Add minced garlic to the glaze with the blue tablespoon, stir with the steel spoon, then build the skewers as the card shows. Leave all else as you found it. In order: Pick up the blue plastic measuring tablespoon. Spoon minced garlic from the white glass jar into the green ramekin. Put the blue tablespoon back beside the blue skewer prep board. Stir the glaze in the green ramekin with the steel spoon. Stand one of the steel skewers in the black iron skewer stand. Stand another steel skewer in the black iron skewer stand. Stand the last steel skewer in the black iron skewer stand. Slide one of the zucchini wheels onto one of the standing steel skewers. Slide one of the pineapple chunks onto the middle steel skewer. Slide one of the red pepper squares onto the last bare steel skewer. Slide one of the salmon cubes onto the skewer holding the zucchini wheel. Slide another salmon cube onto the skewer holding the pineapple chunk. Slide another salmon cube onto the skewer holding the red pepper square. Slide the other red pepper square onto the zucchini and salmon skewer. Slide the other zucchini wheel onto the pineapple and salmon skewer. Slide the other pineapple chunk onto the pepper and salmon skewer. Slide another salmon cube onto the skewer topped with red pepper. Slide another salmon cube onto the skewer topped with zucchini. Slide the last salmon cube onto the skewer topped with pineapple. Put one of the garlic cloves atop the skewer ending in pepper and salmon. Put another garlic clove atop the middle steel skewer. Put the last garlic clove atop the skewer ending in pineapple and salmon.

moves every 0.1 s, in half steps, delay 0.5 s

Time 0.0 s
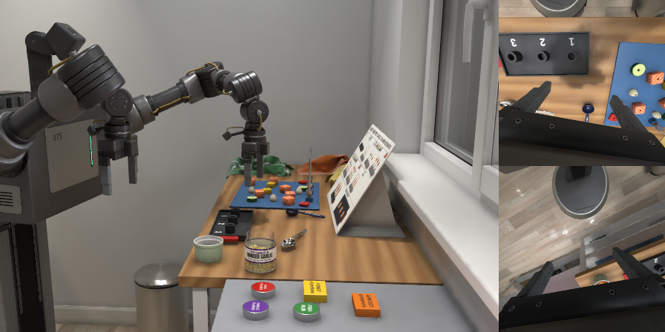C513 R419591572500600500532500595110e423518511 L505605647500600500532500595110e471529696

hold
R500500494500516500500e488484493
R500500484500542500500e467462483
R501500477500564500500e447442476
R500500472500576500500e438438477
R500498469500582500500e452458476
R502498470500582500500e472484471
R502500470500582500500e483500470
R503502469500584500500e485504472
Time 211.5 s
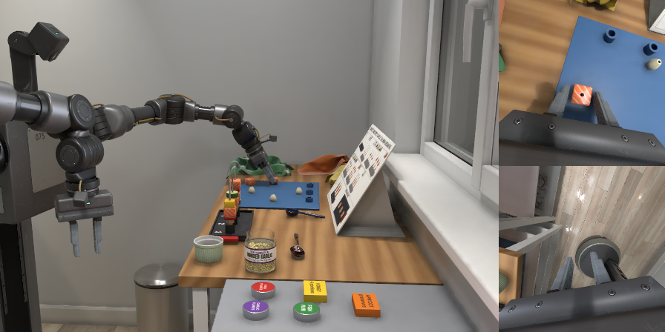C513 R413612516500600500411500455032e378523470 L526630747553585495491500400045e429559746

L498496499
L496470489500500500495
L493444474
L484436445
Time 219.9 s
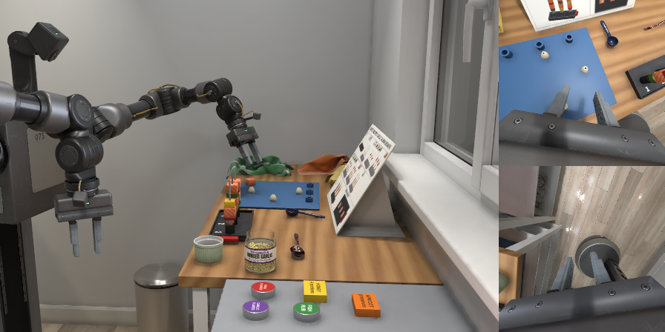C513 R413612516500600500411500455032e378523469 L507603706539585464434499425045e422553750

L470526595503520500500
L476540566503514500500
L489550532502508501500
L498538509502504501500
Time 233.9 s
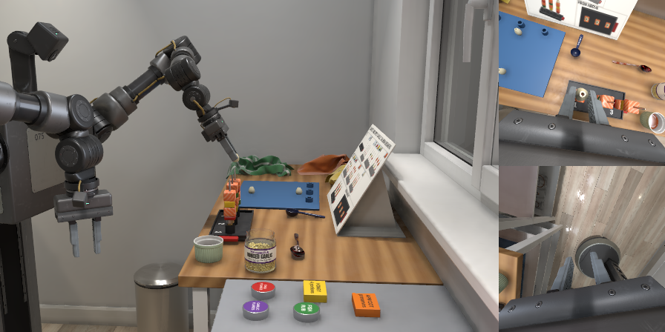C513 R413612516500600500411500455032e378523470 L491586642553585496493500400023e446509701

L499528502
L499528502
L500536500
L500544500
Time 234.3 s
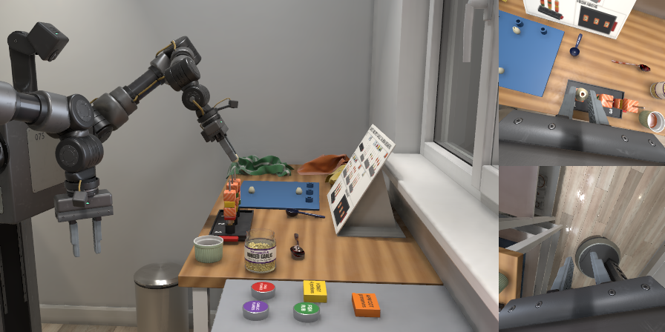C513 R413612516500600500411500455032e378523469 L491586642553585496493500400023e446509701

L500542500
L500530500e508510494
L499516502
hold
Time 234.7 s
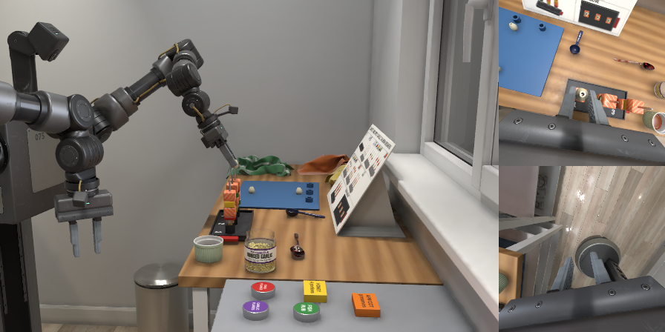C513 R413612516500600500411500455032e378523469 L490592642553585496493500400023e449513701

hold
hold
L500500500500500500514
hold
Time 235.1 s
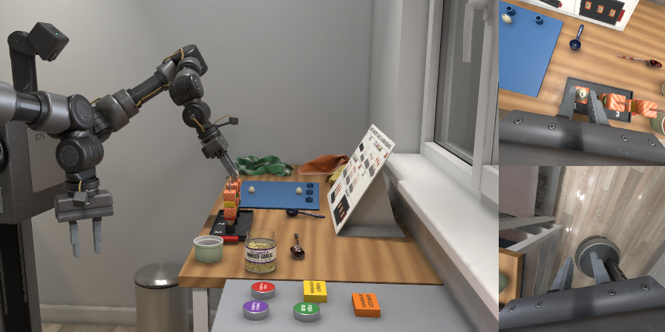C513 R413612516500600500411500455032e378523470 L491600642553585496493500400023e451515699

hold
hold
L500494500
L500466500
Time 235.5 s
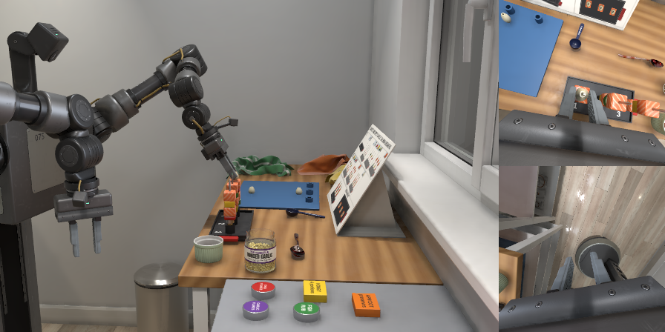C513 R413612516500600500411500455032e378523470 L490600642553585496492500400023e451516700

L502438504
L504432529
L505446559
L511480587
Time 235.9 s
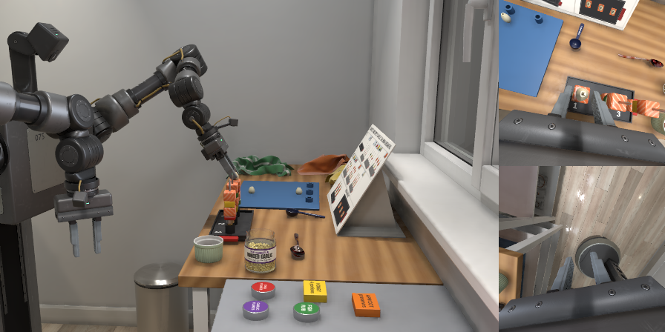C513 R413612516500600500411500455032e378523470 L490600642553585496492500400037e451515700

L512514601e467542595
L514538605e469558594
L513542602e465568591
L512544601e462576586
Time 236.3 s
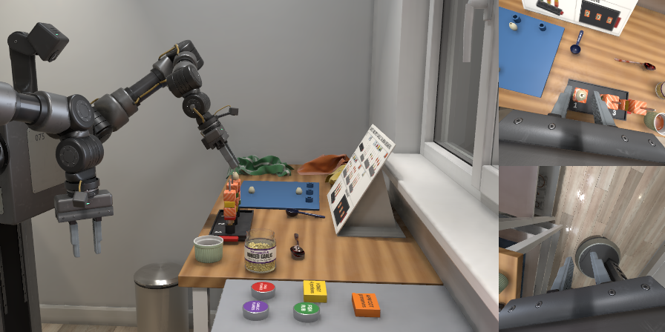C513 R413612516500600500411500455032e378523469 L491589646553585496492500400037e445512708

L510542600501500498500e459576577
L510544600e453578575
L512544601
L513544602
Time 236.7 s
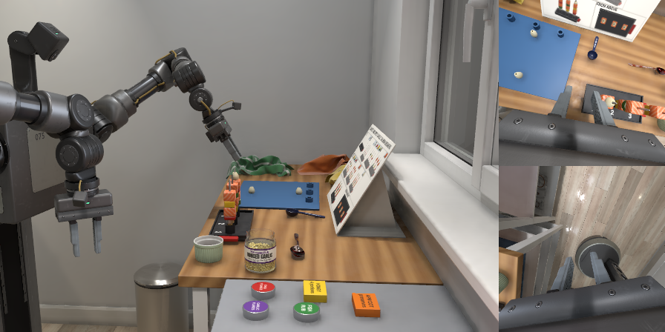C513 R413612516500600500411500455032e378523469 L493592666553585495492499400037e438523727

L512544601
L512548598
L512550591
L516554565
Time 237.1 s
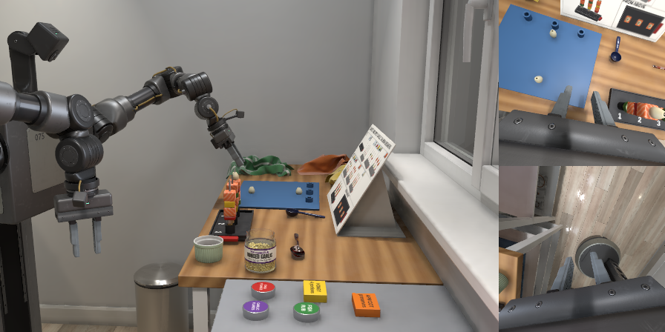C513 R413612516500600500411500455032e378523469 L496601687553585496492500400037e428540743

L516554534
L511536512
hold
hold
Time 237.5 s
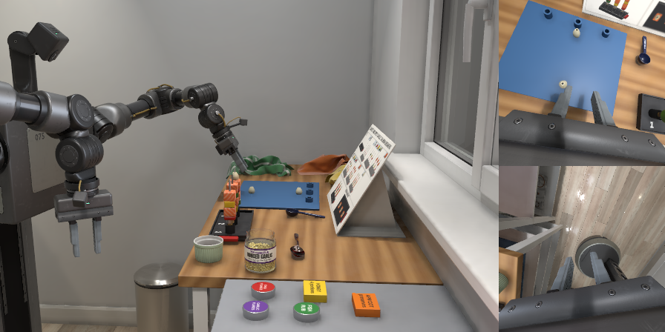C513 R413612516500600500411500455032e378523469 L498610707553585496492500400037e418557752

hold
L499500502
hold
L504514498
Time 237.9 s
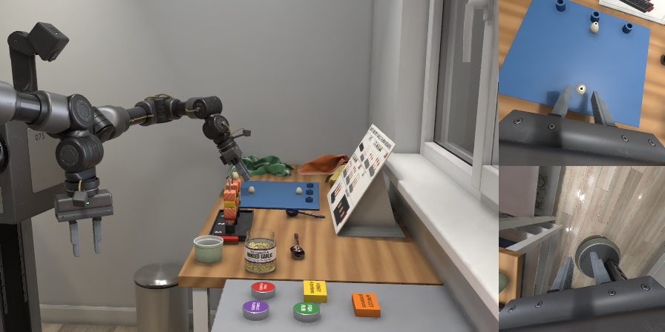C513 R413612516500600500411500455032e378523469 L501619714553585496492500400037e416560753

L511536496
L515550497
L516550500
Re500500500 L510538501e508510496
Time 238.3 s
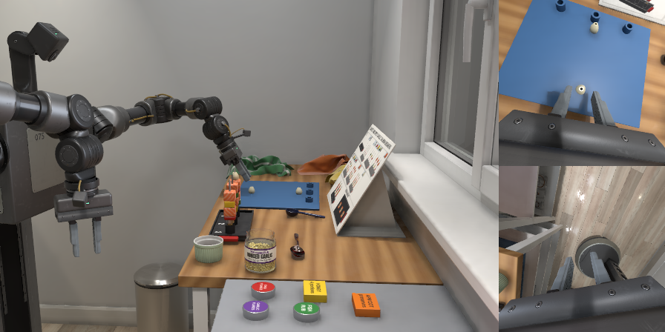C513 R413612516500600500411500455032e378523469 L501619714553585496492500400037e416561754

hold
hold
L501496498
L500500500500500500482
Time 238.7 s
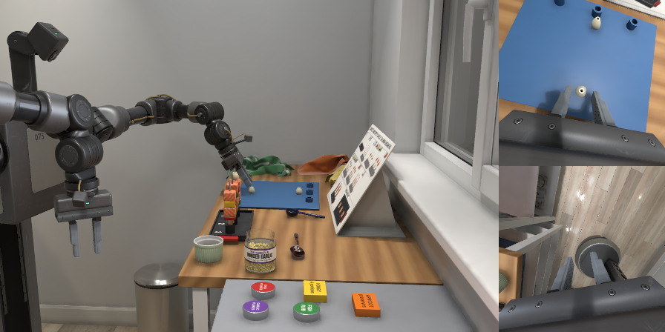C513 R413612516500600500411500455032e378523469 L503627714553585496492500400037e418560752

hold
L500500500
hold
L501484493
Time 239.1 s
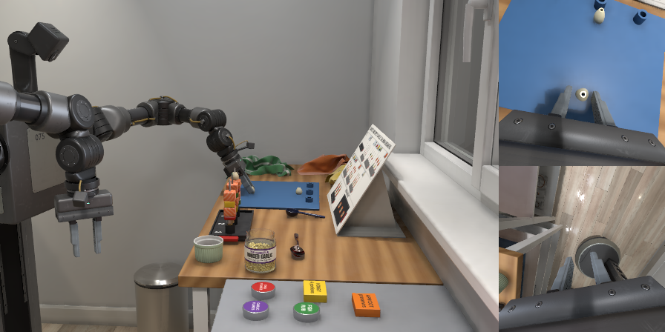C513 R413612516500600500411500455032e378523470 L504630714553585496492500400037e418561752

L501456483
L501436459
L502436429
L503442406
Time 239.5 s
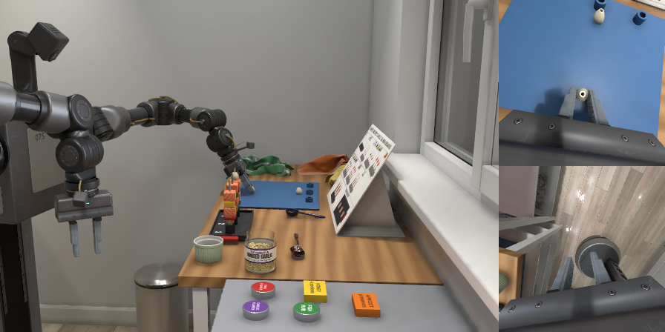C513 R413612516500600500411500455032e378523470 L504630714553585496492500400022e419561752

L504448399
L503450400
L504448402
L503448400
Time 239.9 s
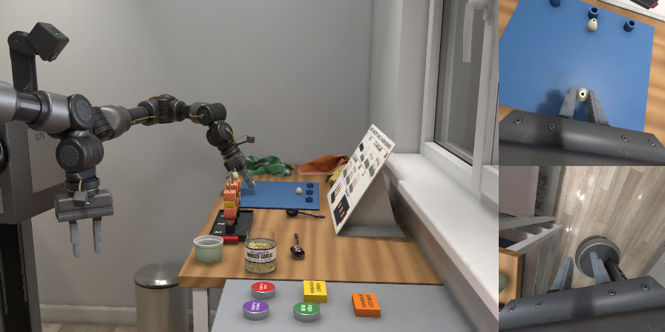C513 R413612516500600500411500455032e378523470 L504621708553585496492500400022e423557750

L503448400e553434427
L500450398e547430422
L495452400e540428418
L488454399e530420411
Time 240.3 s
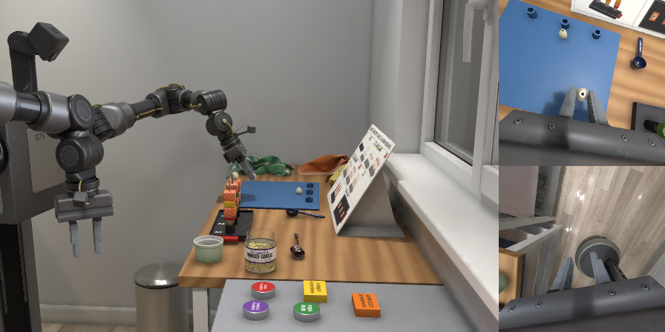C513 R413612516500600500411500455032e378523470 L505610688553585496492500400022e436545739

L481458401e522424409
L473462399e519434409
L465466398e512436405
L459470400e503432403
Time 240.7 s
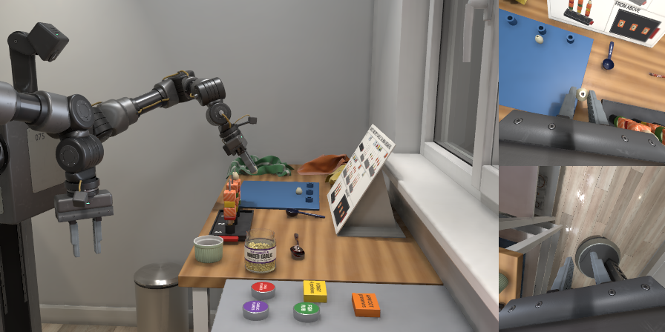C513 R413612516500600500411500455032e378523470 L505600667553585496492500400022e446531722

L452476405e499442405
L451480412e498456412
L457488430e497470429
L472492456
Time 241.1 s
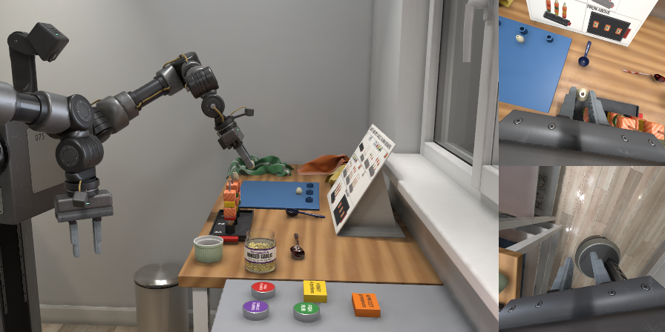C513 R413612516500600500411500455032e378523470 L502592649553585496493500400022e450520708

L488496480
hold
hold
hold
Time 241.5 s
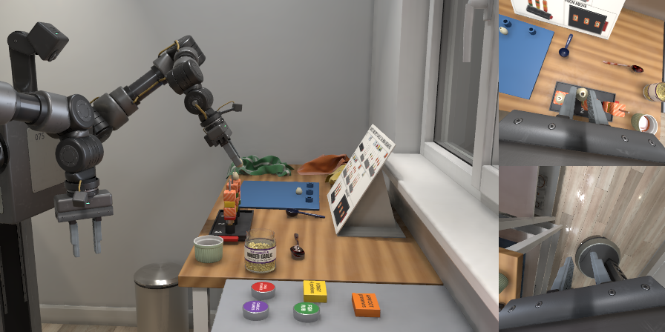C513 R413612516500600500411500455032e378523470 L491587627553585496492500400022e450506685

L499512502
L499522502
L500528500
L500530500
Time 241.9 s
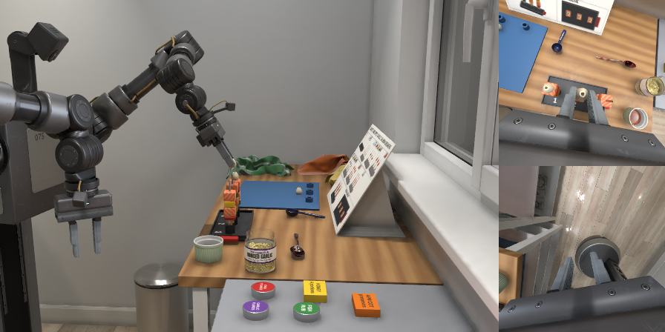C513 R413612516500600500411500455032e378523470 L489586623553585496493500400022e450505682

L500534500
L500536500
L500532500
L499522502
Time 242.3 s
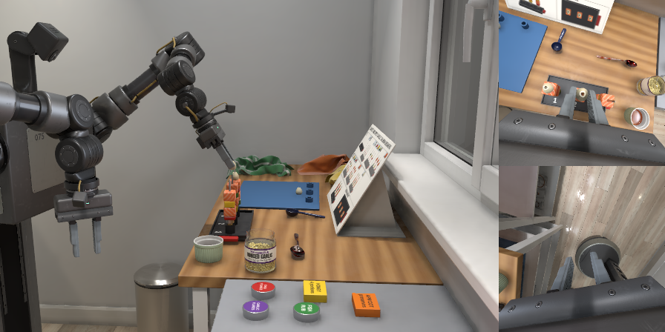C513 R413612516500600500411500455032e378523469 L489589623553585496492500400022e451507681

L499512502
hold
hold
hold
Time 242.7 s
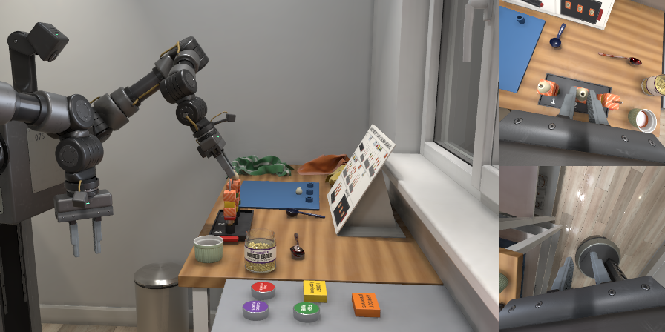C513 R413612516500600500411500455032e378523469 L489596623553585496492500400022e454511680

L500498500500500500515
hold
hold
L500500500
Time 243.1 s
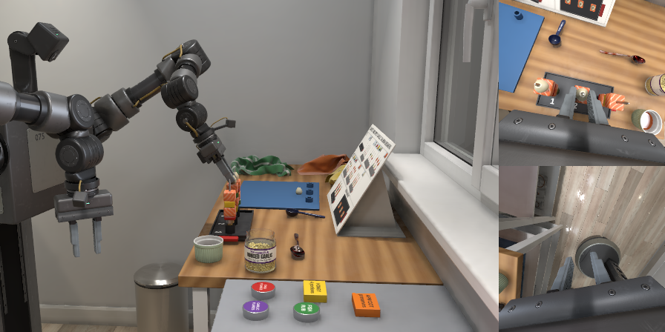C513 R413612516500600500411500455032e378523469 L489598623553585496492500400022e455512680

L500494500
L502468501
L505438507500498500500e472464518
L520430532500492500500e466462534
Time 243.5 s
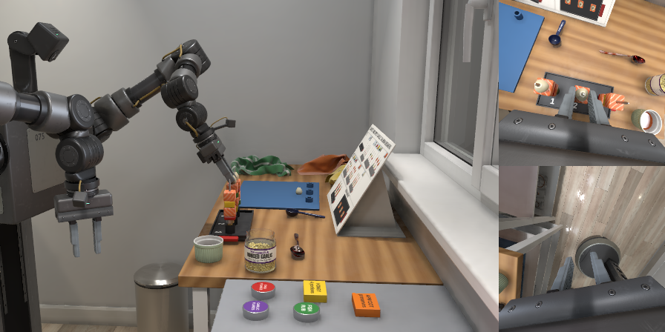C513 R413612516500600500411500455032e378523470 L489598623553585496492500400037e455512680

L536440559500484500500e463464542
L554468582500478500500e474484546
L562496591500474500500e491506545
L562522594500472500500
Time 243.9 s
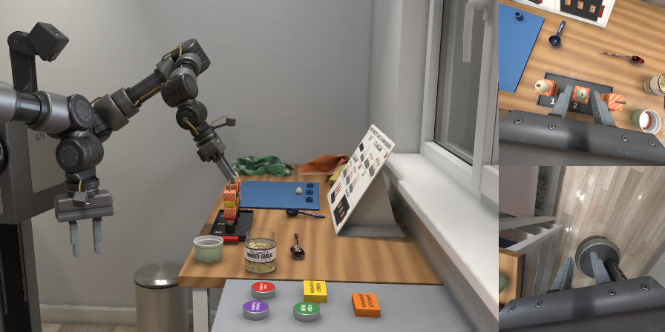C513 R413612516500600500411500455032e378523470 L489594624553585496492500400037e452509682

L560532590500474500500
L559538589500474500500
L558538590501474498500
L558540590501474498500
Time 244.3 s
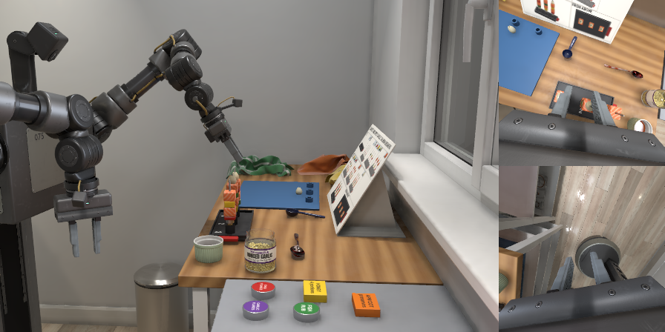C513 R413612516500600500411500455032e378523469 L497584636553585502504500400037e447505691

L558538590501474498500
L556538589500474500500
L556538589500474500500
L557538587501474498500
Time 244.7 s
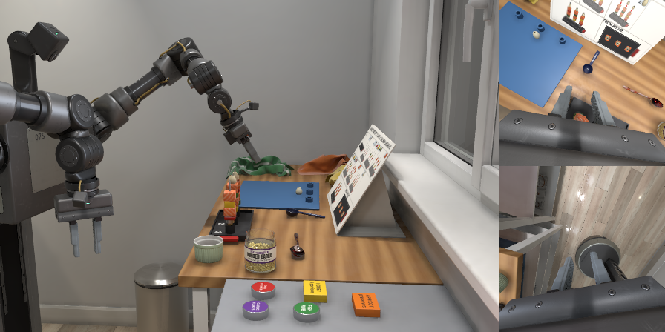C513 R413612516500600500411500455032e378523469 L510591655551585512523500403037e450513699

L557538587501474498500
L557536584500474497500e522556508
L556538589501474498500e523560504
L556542589501474498500e525560495
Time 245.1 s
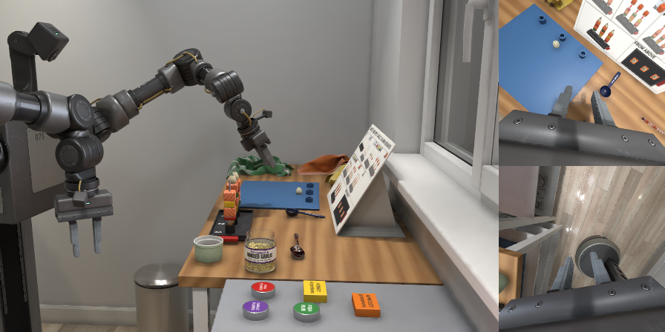C513 R413612516500600500411500455032e378523469 L522599673548585521541500409037e453522704

L555544580501478498500e527562486
L544550560500484497500e525562489
L527552536500492500500e518554491
L514534514
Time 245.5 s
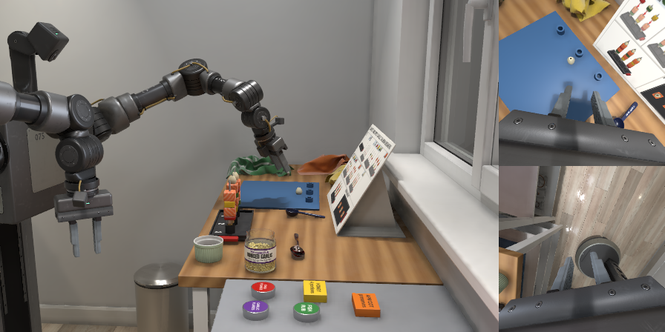C513 R413612516500600500411500455032e378523469 L534606692543585530557500418037e458532705

L506514502500500497500
L500500497500500497500
hold
L501502498
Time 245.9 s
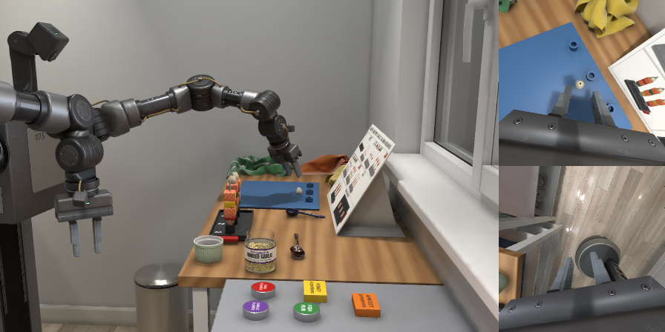C513 R413612516500600500411500455032e378523469 L543616707538585536568500427037e462544702

L505524504
L509544508e507534498
L509552511e510544498
L508544509
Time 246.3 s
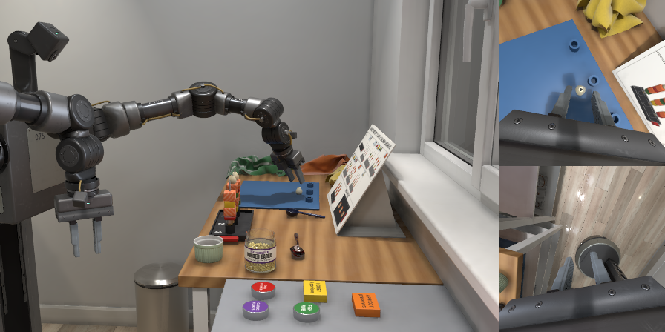C513 R413612516500600500411500455032e378523469 L544619708538585536569500427037e463546703

L505526507
L502508501
hold
L498498499500500500482
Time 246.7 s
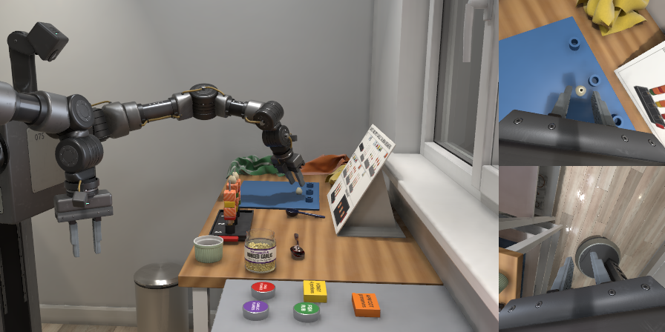C513 R413612516500600500411500455032e378523469 L545624708538585536568500427037e463549702

L500500500
hold
hold
L498494499
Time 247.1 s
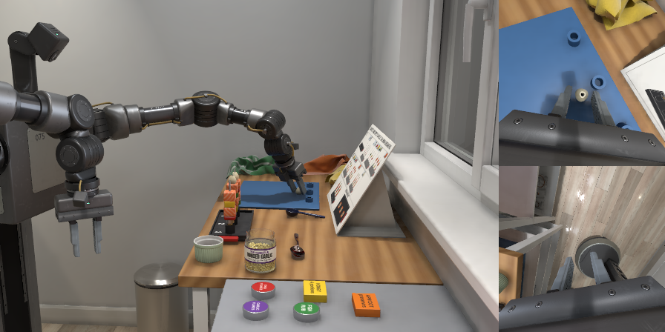C513 R413612516500600500411500455032e378523470 L546630710539585536568500427037e464554702

L493472489500502500500
L485446474500506500500
L471440447500512500500
L458450423500518500500
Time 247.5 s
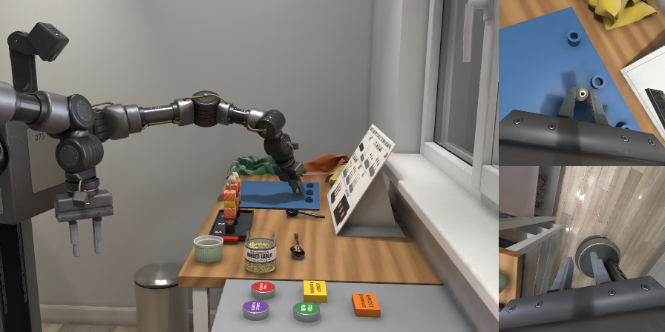C513 R413612516500600500411500455032e378523470 L546630710538585536569500427022e464554702

L451460409500520500500
L449462408500520500500e490462502
L449462408499522502500e492450491
L448462407499522502500e494444479
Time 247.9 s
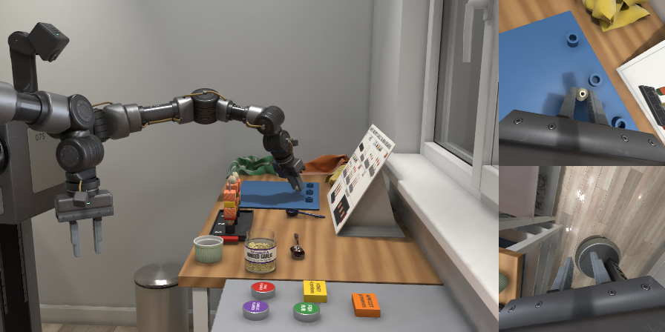C513 R413612516500600500411500455032e378523470 L545623706540585535566500425022e462548705

L446462405500520503500e493444474
L446464405500522503500e494450469
L449462405499522502500e494448464
L448464407500522500500e492446460
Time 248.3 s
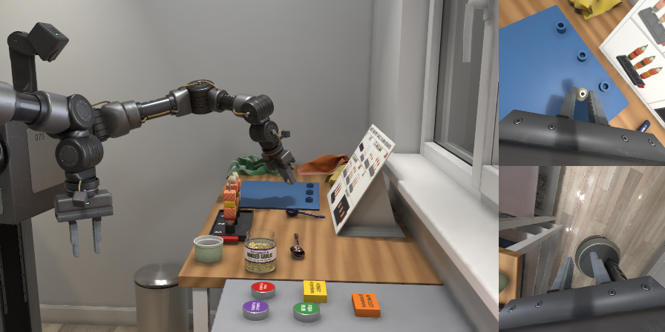C513 R413612516500600500411500455032e378523470 L535614688545584529555500416022e460540706

L448462407500522500500e493450455
L448464407499522502500e490448450
L446466405499520502500e488446446
L446468405500520503500e489452444
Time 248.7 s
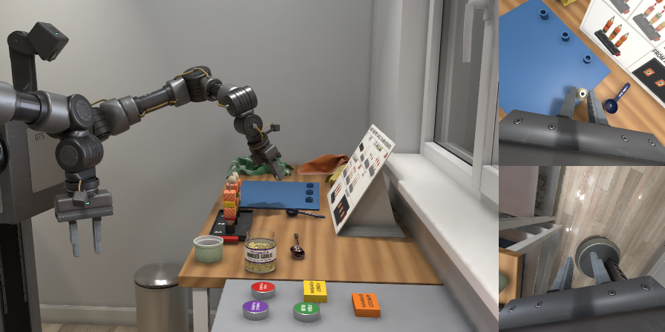C513 R413612516500600500411500455032e378523470 L524607669548585522541500409022e458529700

L446468405502522501500e491462445
L448470404500522500500e489468444
L446472403500522500500e482460438
L446472405499522502500e474452434
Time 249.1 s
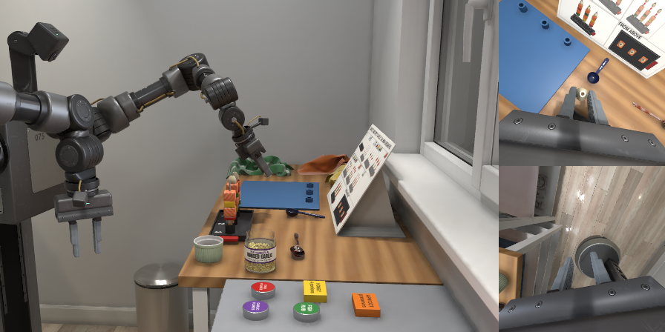C513 R413612516500600500411500455032e378523470 L513599649552585514527500404022e456518690

L445474404499522502500e476458435
L446476405499520502500e480470439
L456482422500518500500
L466484441500514500500
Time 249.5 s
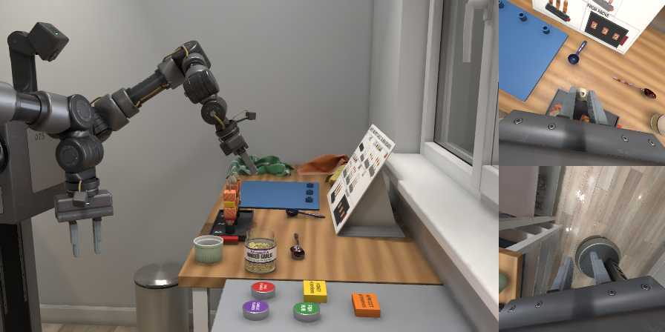C513 R413612516500600500411500455032e378523470 L502593630553585507512500401022e454510678

L480492468
hold
hold
hold
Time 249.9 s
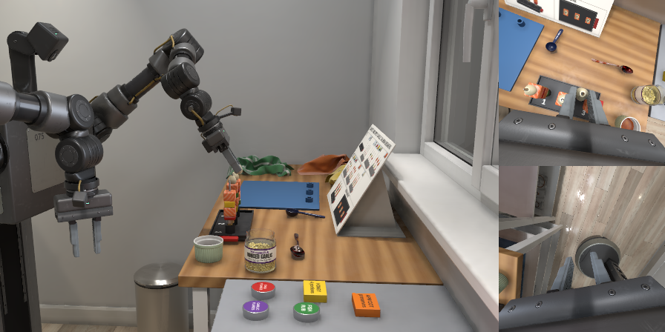C513 R413612516500600500411500455032e378523470 L491587610553585498497500400022e449503665

hold
L500512500
L498522499
L498530499500502500500
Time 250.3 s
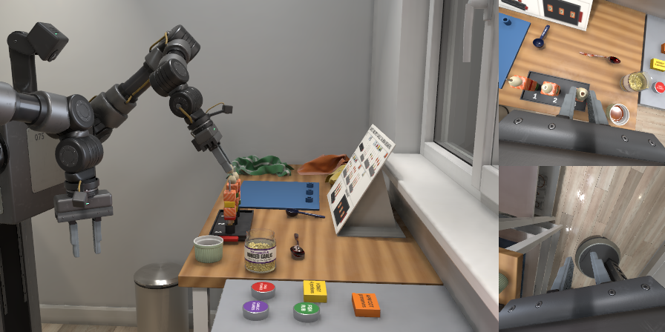C513 R413612516500600500411500455032e378523470 L487586604553585496493500400022e448502662

L500528500
L502536501
L500540500
L500534500
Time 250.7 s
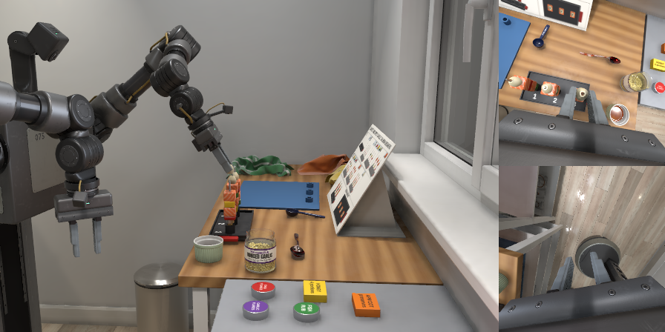C513 R413612516500600500411500455032e378523469 L487587604553585496493500400022e449504662

L500524500
L499512502
hold
hold
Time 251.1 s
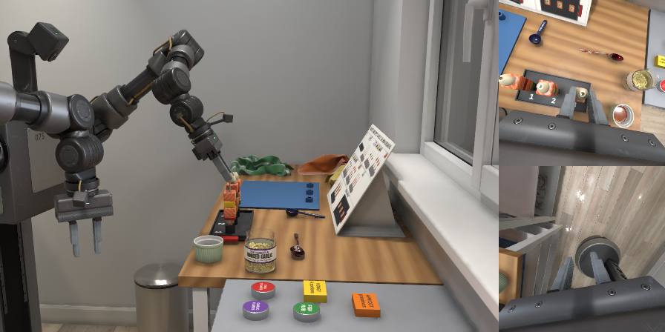C513 R413612516500600500411500455032e378523469 L487594604553585496492500400022e452508660

hold
L500500500500500500515
hold
L500500500
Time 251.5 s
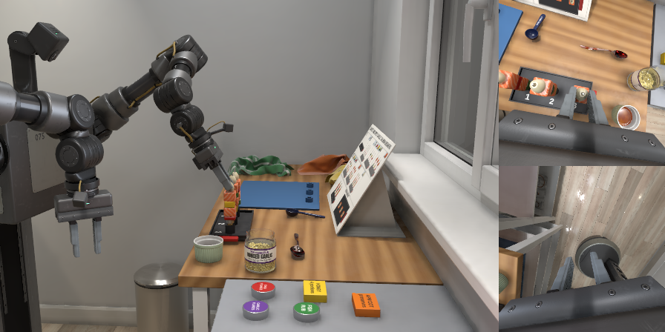C513 R413612516500600500411500455032e378523469 L487599604553585496492500400022e454510659

hold
L500494500
L500470500
L500442500500500500505e474464512
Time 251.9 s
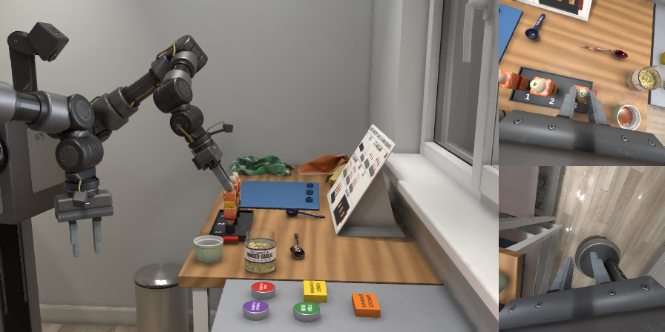C513 R413612516500600500411500455032e378523469 L487599604553585496492500400022e454510659

L500418500e463452516
L499406502500500500509
L500400500
L500404500500500500504e453450513
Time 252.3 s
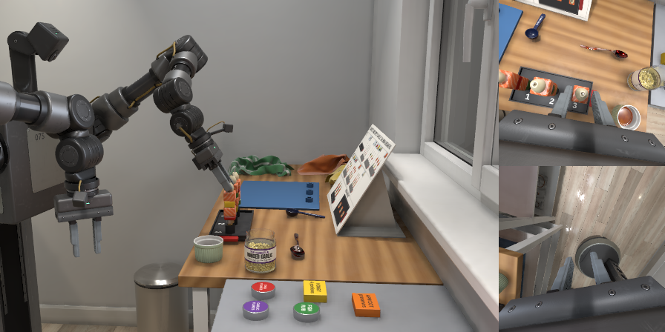C513 R413612516500600500411500455032e378523469 L487598604553585496492500400037e453508660

L500422500e455458507
L500440500e468470504
L500468500
hold
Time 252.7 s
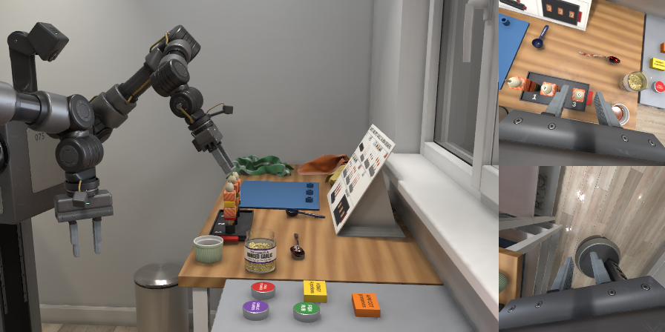C513 R413612516500600500411500455032e378523470 L487581604553585496492500400051e445499664

hold
hold
hold
hold
